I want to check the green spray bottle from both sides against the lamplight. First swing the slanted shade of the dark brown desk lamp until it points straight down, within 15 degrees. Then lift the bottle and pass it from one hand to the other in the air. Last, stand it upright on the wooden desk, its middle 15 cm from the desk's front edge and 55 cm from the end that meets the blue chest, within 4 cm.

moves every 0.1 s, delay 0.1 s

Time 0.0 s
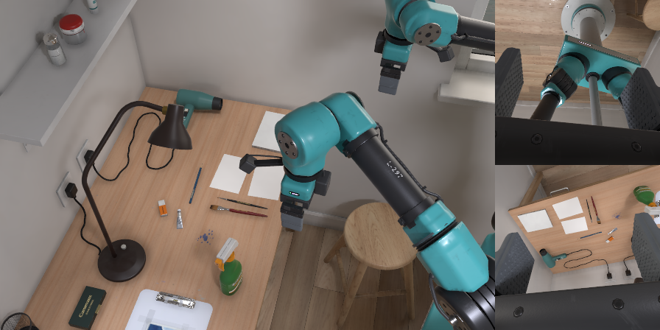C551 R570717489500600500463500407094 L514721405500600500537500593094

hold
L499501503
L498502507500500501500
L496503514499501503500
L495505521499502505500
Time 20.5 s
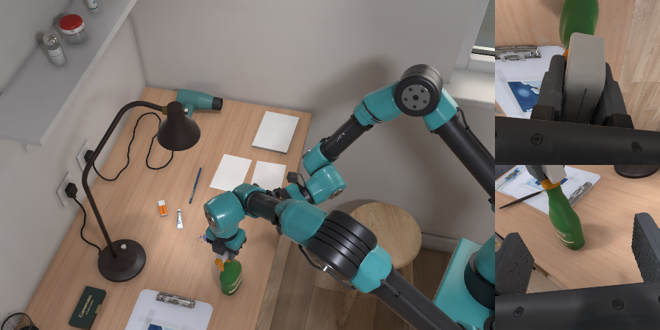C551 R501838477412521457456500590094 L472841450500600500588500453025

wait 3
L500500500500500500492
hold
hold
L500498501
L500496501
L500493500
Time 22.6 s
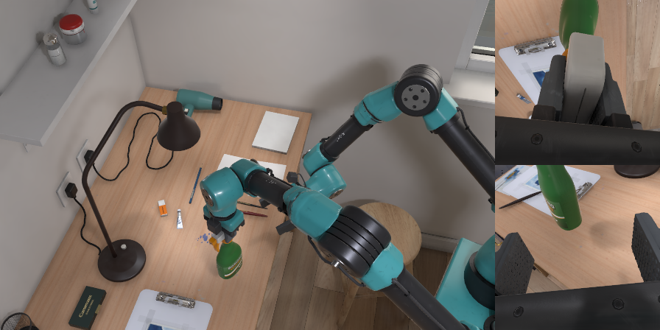C551 R501838477412521457456500590094 L472819453500600500575500434024

L502488510500513500500
L501490511500513500500
L500491512500514500500
L501492512500514500500
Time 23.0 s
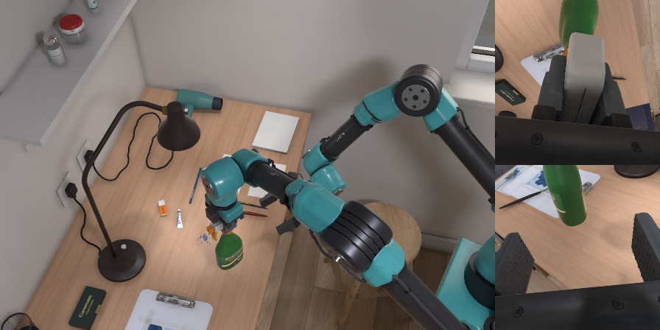C551 R501838477412521457456500590094 L472815458500600500560499420024

L501495512501512500500
L501497510500510500500
L500498507500508500500
L500497505500505500500
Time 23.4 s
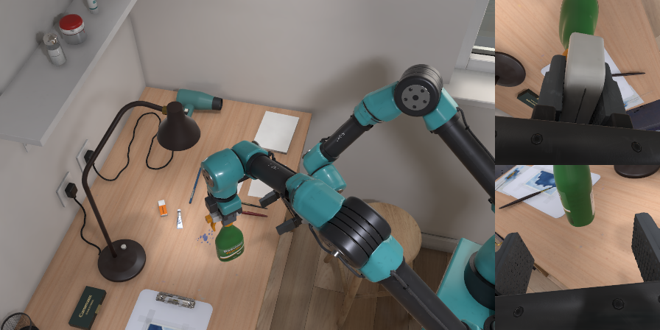C551 R501838477412521457456500590094 L472814462500600500546500411024

L500498503500503500500
hold
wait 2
R499500499
R496500497
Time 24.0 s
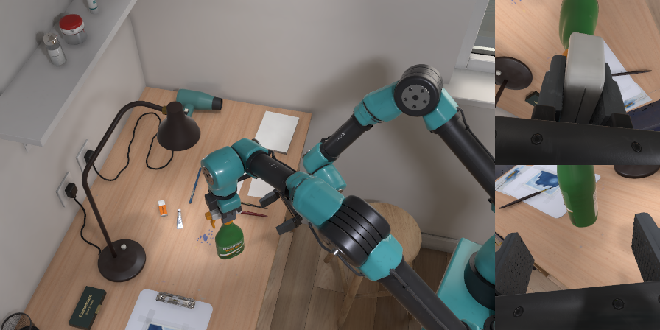C551 R501838477412521457456500590094 L472814463500600500543500410024

R491502495
R486503494500500500497
R480504492
R476505490
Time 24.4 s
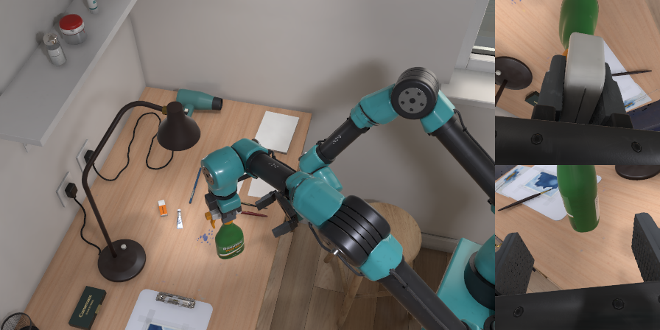C551 R496839474412521457456500590091 L472814463500600500543500410024

R475506489
R476506489500500500497
R476507489
R476508488
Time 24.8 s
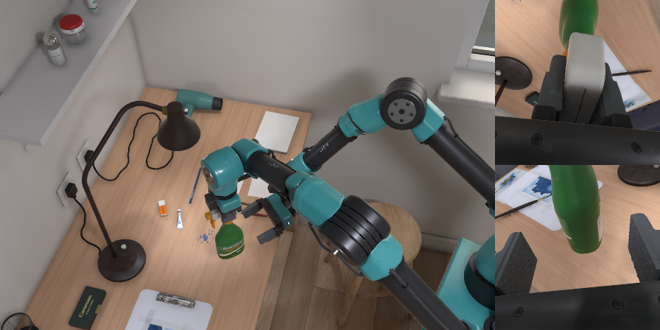C551 R485842469412522457456501590088 L472814463500600500543500410024

R476507488
R477505489500501501497
R480505490
R484505492
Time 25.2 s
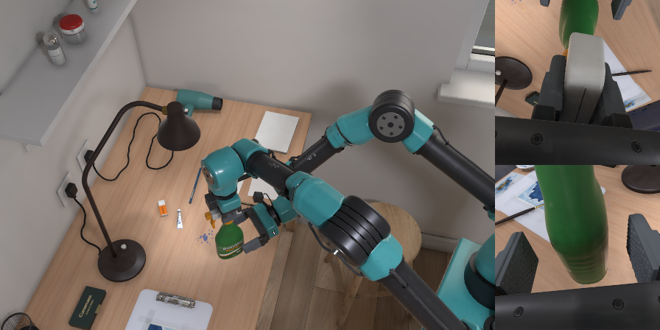C551 R475844464412521458457500590085 L472814463500600500543500410024

R489503494
R494501496
hold
hold
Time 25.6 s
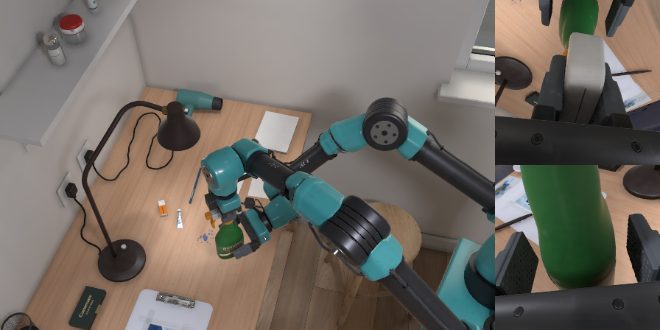C551 R471846461412521458457500590085 L472814463500600500543500410024

R500500500
hold
R500500500500500499493
R498500501
R497500501500500500493
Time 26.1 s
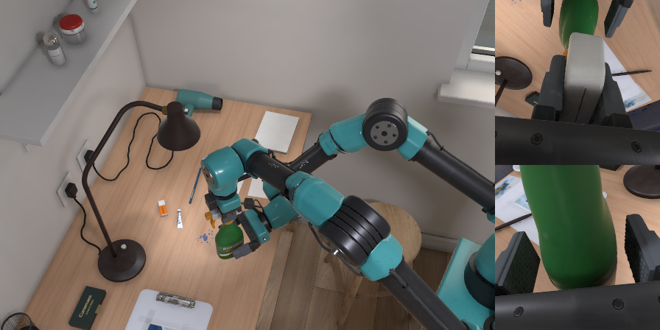C551 R470846462412522458457501590078 L472814463500600500543500410024

R498501500500500500495
hold
hold
R500500501500500501493
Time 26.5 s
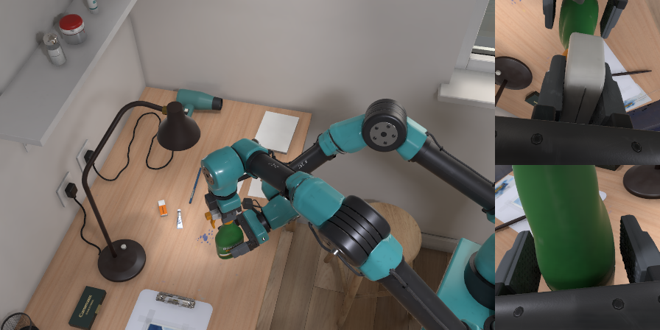C551 R470846461412522458457501590073 L472814463500600500543500410024

hold
R500500500500500500493
hold
R500500500500500500493
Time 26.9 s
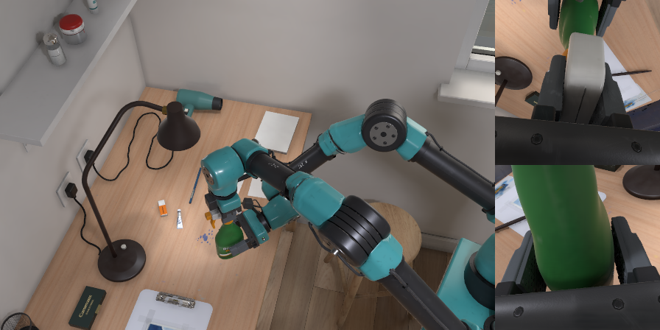C551 R470846462412521458457500590059 L472814463500600500543500410024

hold
R500500500500500500493
hold
hold
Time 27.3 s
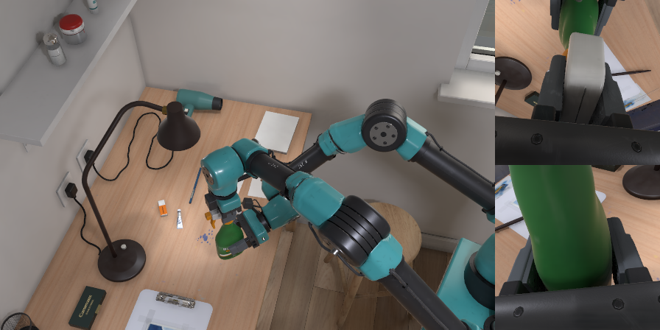C551 R470846462412521458457500590051 L472814463501600500543499410024

hold
R500500500500500500493 L500500500501500500540
R500500500500500500504 L500500500501500500540
L500500500500500500537
hold
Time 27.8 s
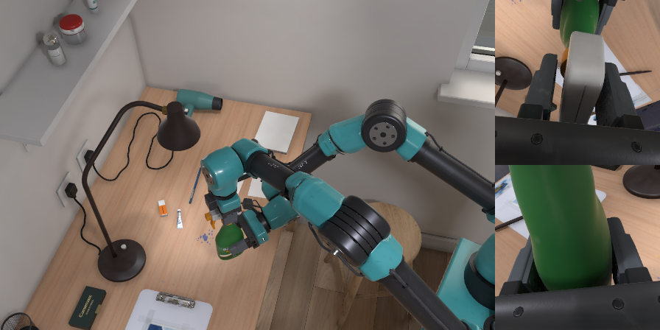C551 R470846462412521458457500590051 L472814463501600500543500410046

R500498500
hold
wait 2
L500499500
L500497500
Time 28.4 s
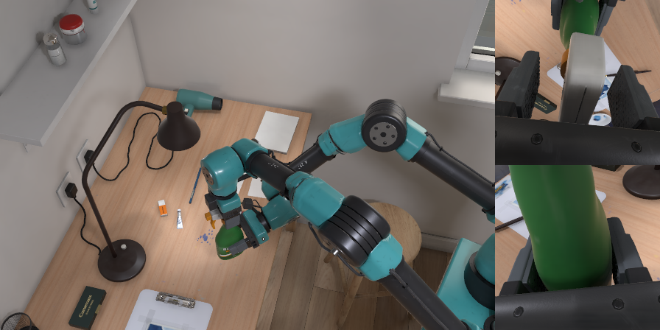C551 R470846462412521458457500590051 L472814463501600500543500410065

L500494500500500500503
L501490499
L501485498500500500507
L500480498
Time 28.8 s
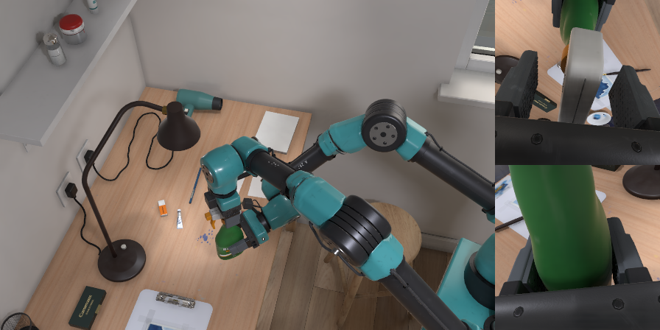C551 R470846462412521458457500590051 L473810463501600500543500410072

L501476497500499500504
L502473495500498500500
L504473492500497500504
L504473489500496500500
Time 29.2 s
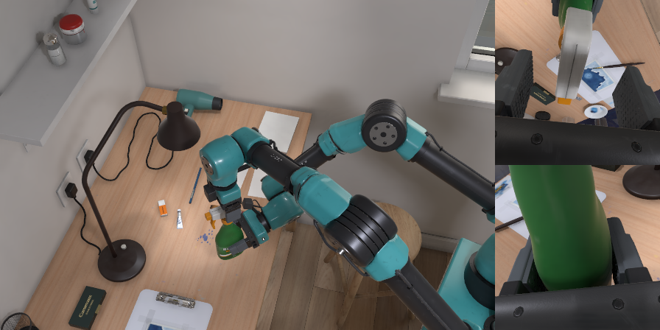C551 R470846462412521458457500590051 L473800461501600500545500411080

L505472486500495500504
L506472483500493500500
L508472478500490500504
L510473471500488500500
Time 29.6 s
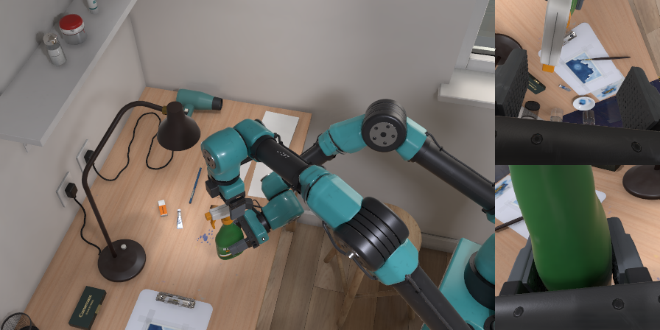C551 R470846462412521458457500590051 L476787454500600500554500416088

L512474465500486500503
L513477462500485500500
L512481462500485500500
L510487466499486499500
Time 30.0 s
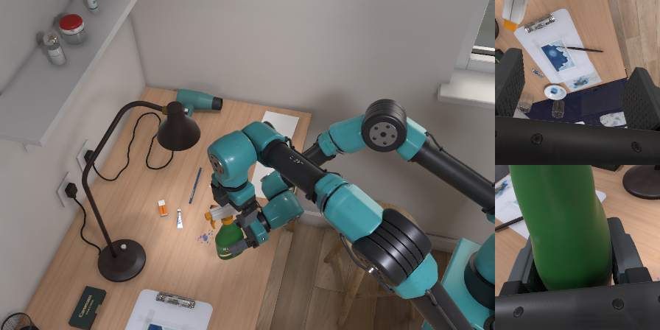C551 R470846462412521458457500590051 L482776439500600501571501429091

L508492474499489499503
L506495483500493500500
L504497490500496500500
hold
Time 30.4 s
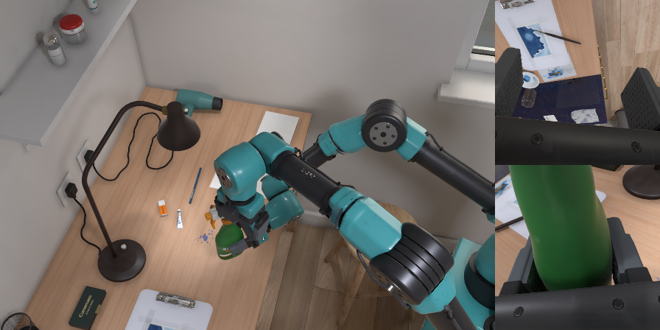C551 R470846462412521458457500590051 L485773429500600500580500440094

L500500500
hold
hold
R499499501
R498500502
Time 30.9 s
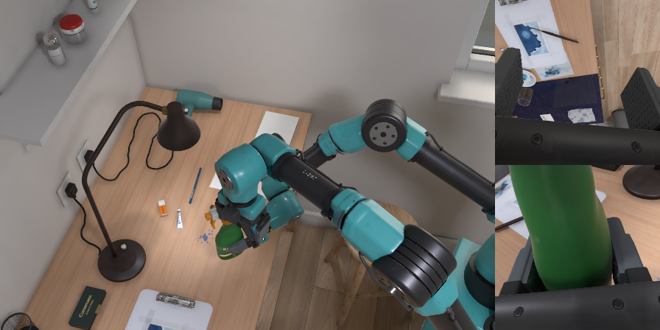C551 R470846462412521458457500590051 L485773428500600500581500441094

R496503503
R494506503
R493509504
R492511505
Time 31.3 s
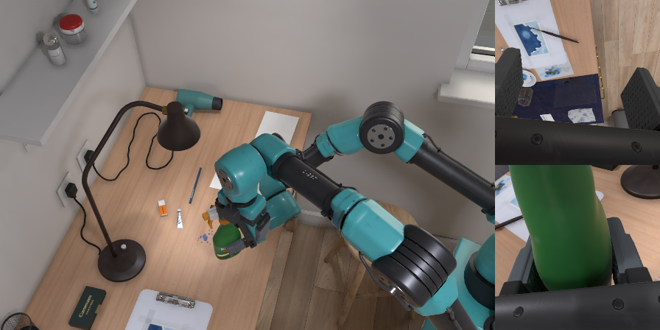C551 R467849463412521458457500590051 L485773429500600500581500441094

R493513505
R494516504
R495519504
R495521503
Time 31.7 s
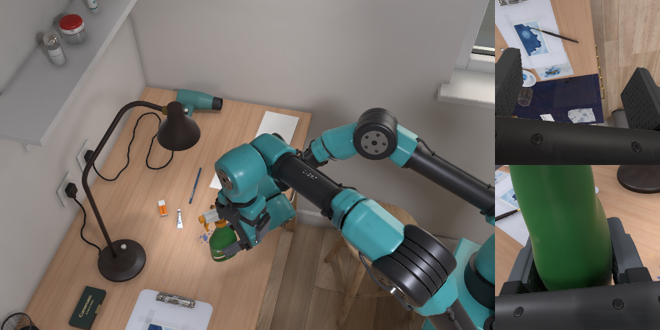C551 R464856465412521458457500590051 L485773429500600500581500441094

R496523502
R496524502
R497522502
R497518501
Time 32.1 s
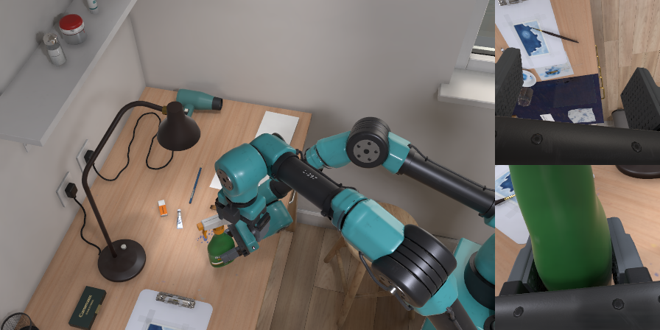C551 R462867466412521458457500590051 L485773429500600500581500441094

R499512500
R499507500
hold
hold
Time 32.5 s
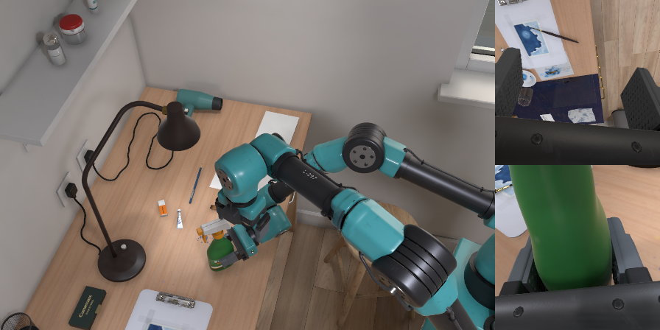C551 R462871466412521458457500590051 L485773429500600500581500441094

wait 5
R501499500
R501500501
R500501501
R500502500
